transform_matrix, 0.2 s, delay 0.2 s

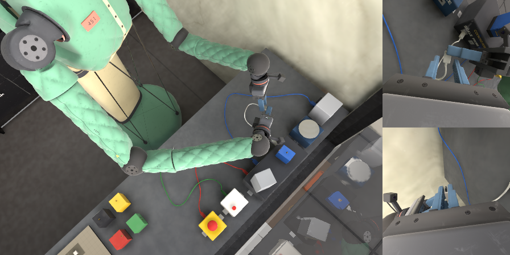R 824 71 138, -8 90 -42, 4 -42 -91, 10. L 793 80 145, 37 -36 -85, 8 -91 42, 34. Base. Camera 825 -440 1336, -22 24 -95, 89 44 -9
right matrix: 0.996 0.038 -0.082 0.824 0.091 -0.419 0.903 0.071 0.000 -0.907 -0.421 0.138; gripper: 0.010
left matrix: 0.924 0.077 0.374 0.793 0.221 -0.906 -0.362 0.080 0.310 0.417 -0.854 0.145; gripper: 0.034
base: 0.000 0.000 0.000

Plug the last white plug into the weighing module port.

right matrix: 0.996 0.039 -0.083 0.824 0.092 -0.420 0.903 0.072 0.001 -0.906 -0.422 0.138; gripper: 0.000
left matrix: 0.924 0.077 0.374 0.796 0.223 -0.904 -0.365 0.078 0.310 0.421 -0.852 0.140
